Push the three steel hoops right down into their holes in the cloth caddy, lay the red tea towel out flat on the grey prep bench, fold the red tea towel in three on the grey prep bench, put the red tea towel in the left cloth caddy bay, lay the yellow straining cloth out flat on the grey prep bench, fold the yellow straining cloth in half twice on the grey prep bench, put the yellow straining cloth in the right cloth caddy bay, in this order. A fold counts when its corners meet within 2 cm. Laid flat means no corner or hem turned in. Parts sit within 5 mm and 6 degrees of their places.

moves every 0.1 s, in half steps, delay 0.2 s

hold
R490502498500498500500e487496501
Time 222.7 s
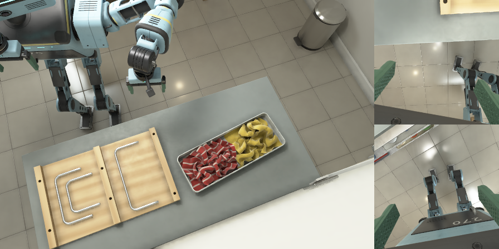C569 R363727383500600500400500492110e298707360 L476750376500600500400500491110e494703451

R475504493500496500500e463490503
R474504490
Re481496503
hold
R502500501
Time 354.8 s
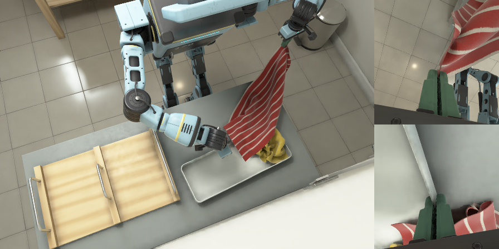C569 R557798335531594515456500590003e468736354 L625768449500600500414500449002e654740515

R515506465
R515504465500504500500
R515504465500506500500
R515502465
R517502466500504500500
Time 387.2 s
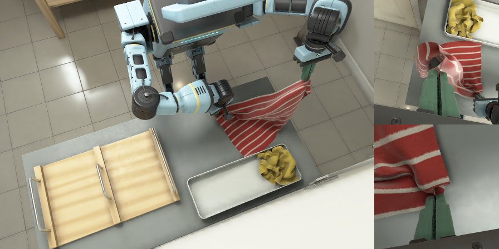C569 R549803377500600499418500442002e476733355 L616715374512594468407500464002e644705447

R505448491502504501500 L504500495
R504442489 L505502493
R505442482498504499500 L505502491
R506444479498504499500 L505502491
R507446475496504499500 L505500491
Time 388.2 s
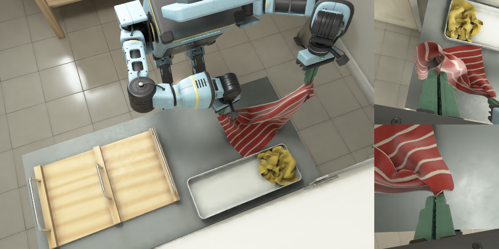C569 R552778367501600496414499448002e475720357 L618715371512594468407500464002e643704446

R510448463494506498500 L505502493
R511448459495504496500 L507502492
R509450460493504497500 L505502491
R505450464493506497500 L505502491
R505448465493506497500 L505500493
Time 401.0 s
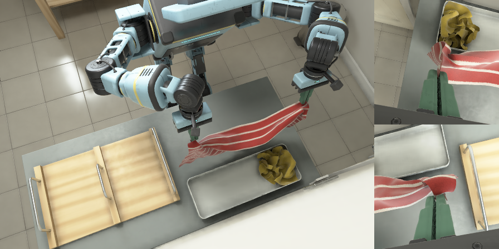C569 R519725320512594469407500464002e446702364 L616726357511594469407500465002e639708436

R499498485 L507498488494500498500
R500498489496500499500 L506496490494500498500
R501500492 L505498493
R501500492498500499500 L504498495
L503498497
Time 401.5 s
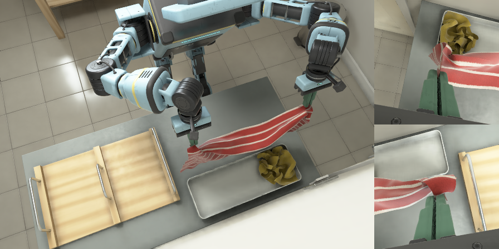C569 R519725316513593466407500464002e446703364 L618725353513593465407500464002e638708436

hold
hold
hold
hold
R498500499
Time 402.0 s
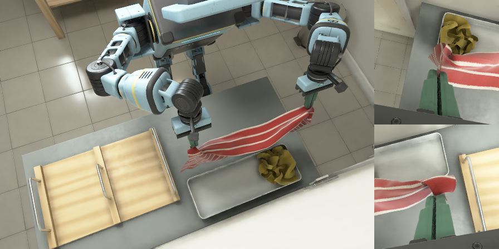C569 R519725315514593465407500464002e446703363 L619725353513593465407500464002e638708436

hold
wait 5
R503504499 L503506499
R504510495 L508512497
R507516492498500499500 L511518494498500499500
R508518490 L512520490
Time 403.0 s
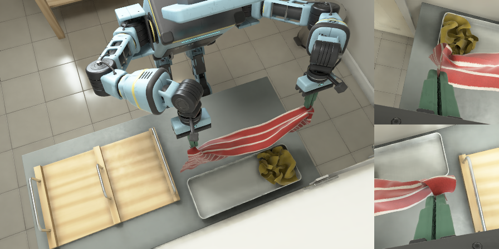C569 R519725315514593465407500464002e446703363 L619725352514593465407500464002e638708436

R509522488498500499500 L515522489496500499500
R509526486496500499500 L514526490
R509530488 L514530492496500499500
R507530492498500499500 L511532494
R503530499 L507532498500500500500e510510508
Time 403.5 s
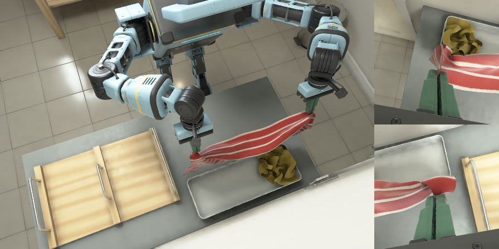C569 R521731312514592463407500464002e447706362 L623732350514592463407500464002e640712436

R500530504502500501500 L500532504504500501500
R496532511504500501500 L496530511
R494534517506500502500 L495534518506500502500
R494532521507500503500 L493534523507500503500
R493534525507500503500 L491534529507500503500
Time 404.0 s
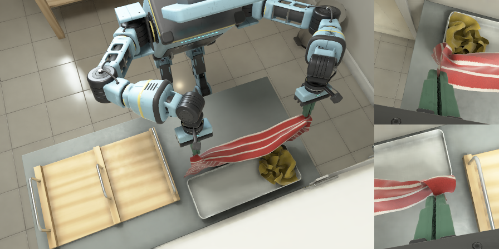C569 R521740313514592464407500464002e445709361 L624741351514592464407500464002e643715438

R489536530509500504500 L488534532509500505500
R485538535509500504500 L487534534509500505500
R486536535509500504500e482506502 L487532534509500504500
R486536535509500504500 L486534535509500504500
R488534536509500504500 L486534537509500504500
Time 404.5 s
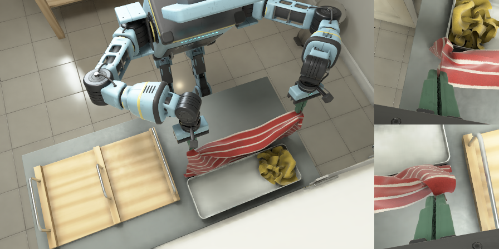C569 R519750321511595471407500464002e441713360 L621750359511595471407500464002e647720441

R488538536509500504500 L487534540509500504500
R486536535510502502500 L488532538509500504500
R486534535509502504500 L486534537509500504500e511508517
R484534537509500504500 L486536537509500504500
R483538539507500503500 L486536537507500503500
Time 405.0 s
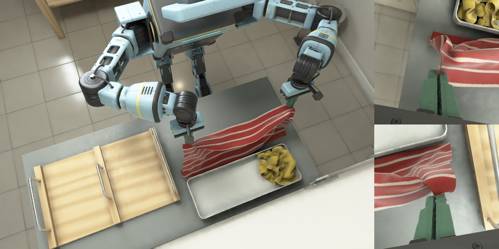C569 R515760331508598479407500464002e437716360 L617759369508598479407500464002e650724445

R481540538509500504500 L486540537509502504500
R485534535509500504500 L485536535509502504500
R486534537509500504500 L484538537509500504500
R485534539509500504500 L485536539509500504500
R484532541511500504500 L484534541511500504500
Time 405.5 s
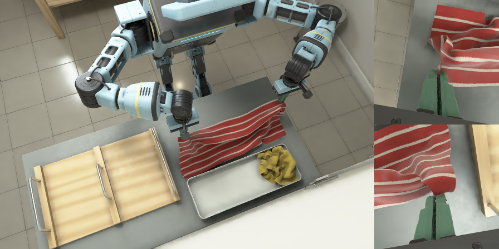C569 R511770341505599487407500464002e432720360 L613770379505599487406500465002e653727449

R486532542511500504500 L484532541513500505500
R484532541513500505500 L484532543513500505500e505506510
R482532542513500505500e489510502 L484534543513500505500
R481532544513500505500 L484532543513500505500
R484530543514500503500 L483528545513500505500
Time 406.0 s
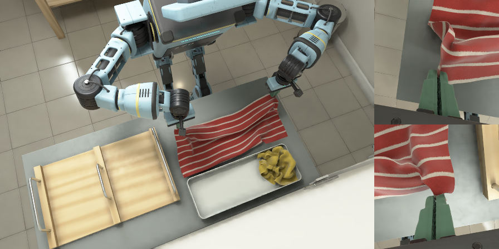C569 R506779352500600498407500464002e429724360 L609779391501600498407500464002e655731453

R484534541515500506500 L484530543513500505500
R486528537513500505500 L486526537513500505500
R487524534511500504500 L487526534511500504500
R490522531509500504500 L489522530509500504500
R491518529509500504500 L489520528509500504500
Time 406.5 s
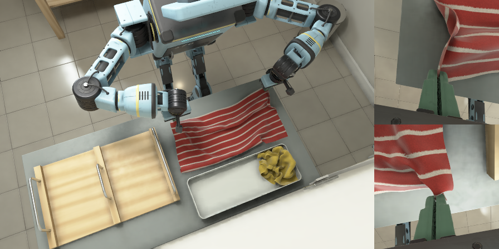C569 R502786362497600509407500464002e427728361 L605786401497600509407500464002e656734456

R490516526509500504500 L490518526509500504500
R491514522507500503500e496502500 L491514522509500504500
R492512521507500503500 L493512519507500503500
R494508517 L495510513
R496504509 L496506509502500501500
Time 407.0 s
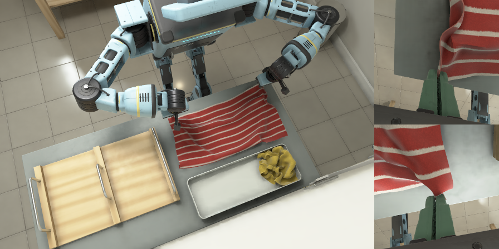C569 R500791370493598517407500464002e426730361 L602791409493598518407500464002e656737457

R499504504 L498506506
hold
R500500500
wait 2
R499502502 L499500502498500499500
R500506506498500499500 L500504506496500499500
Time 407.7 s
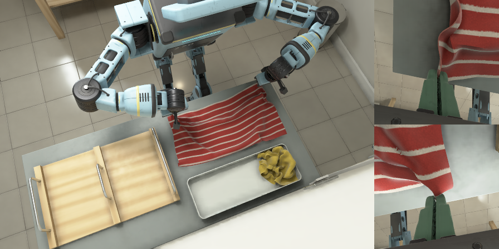C569 R499793372493598519407500464002e426731361 L601793411493598520407500464002e657738458

R496508509496500499500 L498508510496500499500
R494510510494500498500 L496510511494500498500
R493512512493502497500 L495512513493500497500
R494514515493500497500 L495512513493500497500
R495514513491500496500 L497514514491500496500
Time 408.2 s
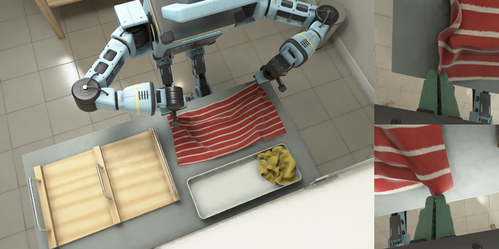C569 R498794374494598516407500464002e425731361 L601795413494598517407500464002e657739459

R494514510487500495500 L498514512489500496500
R495512509487500495500 L498512510487500495500e504498519
R497510507489500496500 L497510507487500495500
R498510506493500497500 L498508506
R498510506 L500508506
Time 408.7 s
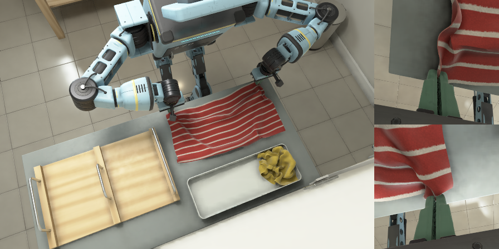C569 R496798377497600506407500464002e422733362 L600798416498600507407500464002e658740464

hold
hold
hold
R500506500496500499500 L499506497496502499500
R500512500493500497515 L499512497493502497514
R496512499494500498507 L502512501494500498507
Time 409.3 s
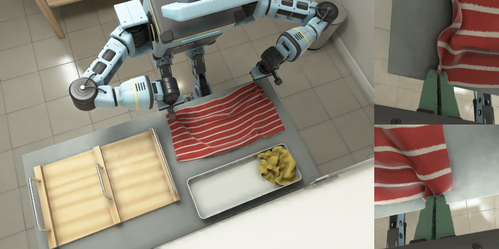C569 R496800378499600503407500464002e422733363 L600800417499600504407500464002e659740465

R493508497498500499517 L507508503498500499515
R491506496 L510504502
R490504494500500500520 L510504502500500500517
R488502493 L511502504
R485500494500500500513 L510500506500498500510
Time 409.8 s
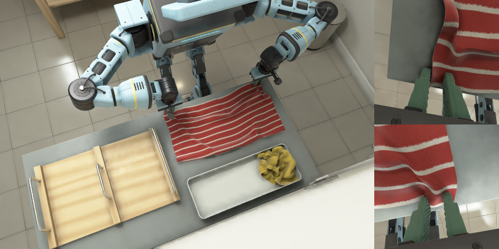C569 R495802378500600500407500464020e420735363 L601802417500600500406500465018e659741467

R485498494 L510496506
R485494494 L510494506500500500504
R487486495 L511486504
R489476496 L511476504
R493462497 L511464504
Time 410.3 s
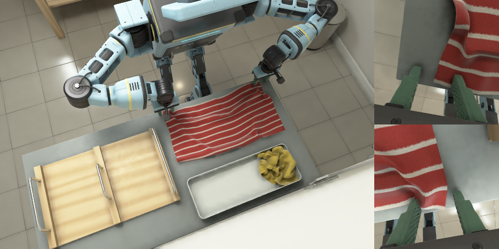C569 R491802376500600500407500464046e415735366 L604802419500600500407500464044e660741471

R496454499500500500505e495474507 L511458504
R500468500 L506472500
L502492501500500500505
R501500498500500500497
L500500500500500500497
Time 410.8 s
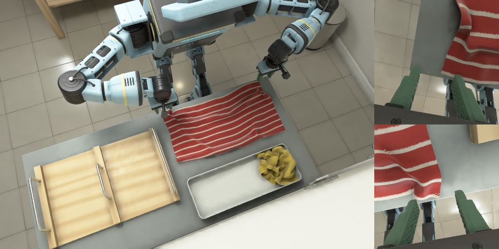C569 R489793375500600500407500464051e413731368 L606793420500600500407500464044e660738475

hold
hold
hold
hold
R503494493 L502496490
R508488484 L503490482
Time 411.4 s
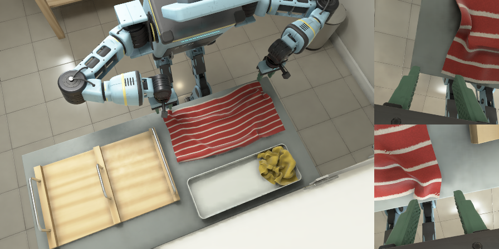C569 R489793375500600500407500464048e413731368 L606793420500600500407500464046e660738475

R513486477 L504486474
R516484474 L505484470e498486478
R520480469e521486489 L509480465
R524476466 L511476459
R527476457500500500500 L514478452
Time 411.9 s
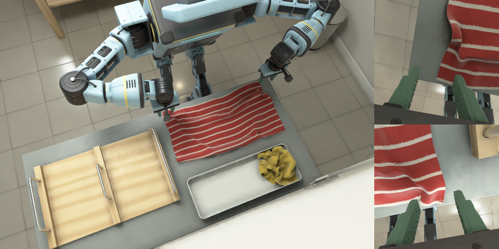C569 R492790370500600500407500464048e415730367 L608790413500600500407500464046e660737471

R529484453 L513484449
R530488445 L514486441
R528496442500500500504 L516492435500498500504
R527502435 L518498430
R526502433498500499497e531496486 L519502424500498500500
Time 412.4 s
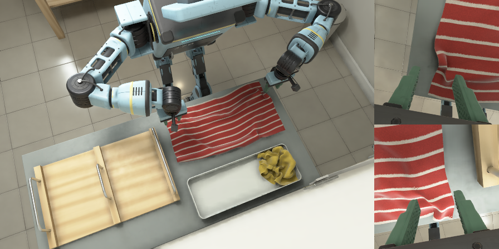C569 R500785357500600500407500464048e422727363 L611785399500600500407500464046e658734462

R522504436 L522504421498496499500
R523504440 L524504421
R525502441 L521502422498498499500
R526502444 L520504426500498500500e473494447
R522502448 L517504434500496500500
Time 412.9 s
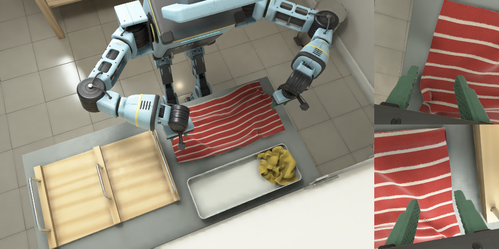C569 R507785340500600500407500464049e431727359 L617786378500600500408500461050e653734448

R517500455 L516502442
R512500464 L511502455
R507502475 L508500467
R505502487 L505500481
R501500496
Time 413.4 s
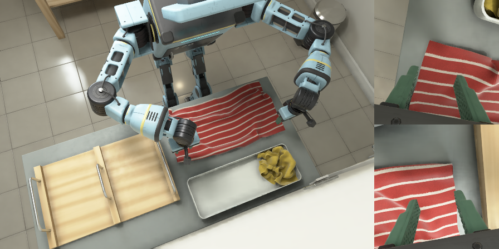C569 R512786328500600500407500464049e440728357 L621786362499600501408500460050e646734436

hold
hold
R495518509500500500481
R490538515e489508502
R489548517
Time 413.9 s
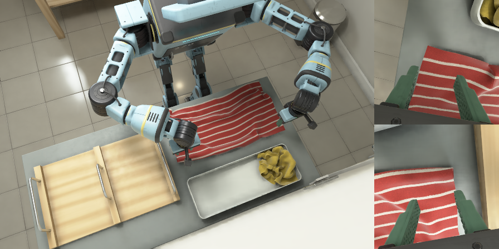C569 R512786327500600500407500464049e441728356 L621786361500600500409500460050e645734434

R492546516
R493546512
R495536509
R495528507
R497520507
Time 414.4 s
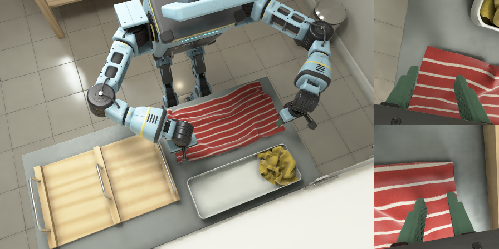C569 R510798331500600500407500464030e438733357 L621786361500600500408500460050e645734434

R497512507
R496506509
R494502515
R491500522
R489500528
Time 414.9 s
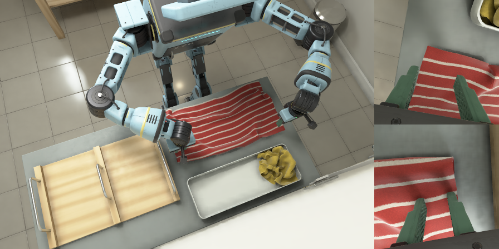C569 R509802333500600500407500464030e436735357 L621786361500600500409500460050e645734434

R489500530
R489500530
R489498530
R490500531
R489502530
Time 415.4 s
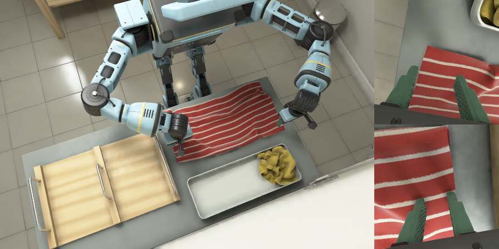C569 R506802341500600500407500464030e432735358 L621786361500600500409500460050e645734434

R487502527e490494505
R489498524
R493490519
R496482509500500500514
R502466494
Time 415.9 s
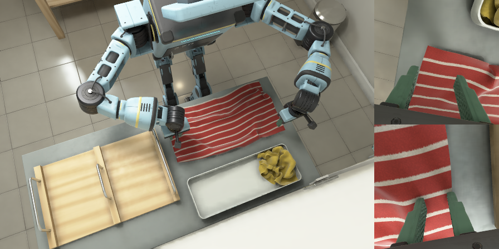C569 R503802348500600500407500464030e428734360 L621786361500600500409500460050e645734434

R509450478
R520446454
R526448433
R527464423
R526480422e545488487
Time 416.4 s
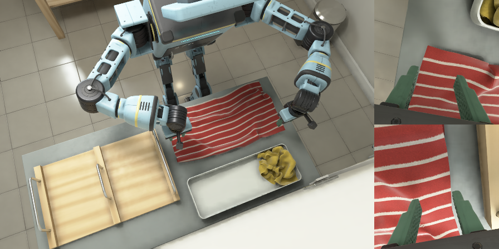C569 R505791342500600500407500464044e429730360 L621786361500600500409500460050e645734434

R514492452
hold
R498502499
hold
hold
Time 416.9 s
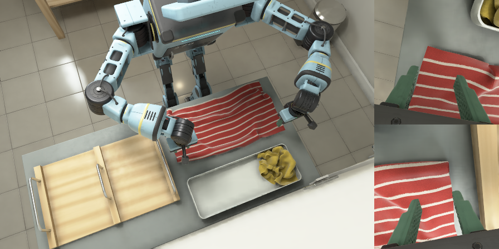C569 R509787329500600500407500464044e438728357 L621786361500600500409500460050e645734434

hold
R499526504500500500503
R497550507
R498554506500500500496
R501544503
R502536501
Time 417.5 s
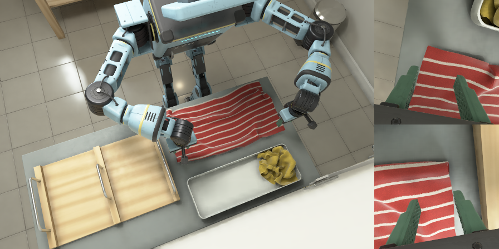C569 R509792330500600500407500464047e437730357 L621786361500600500409500460050e645734434

R500528500
R499520502
R501514503
R502510501
R500508500
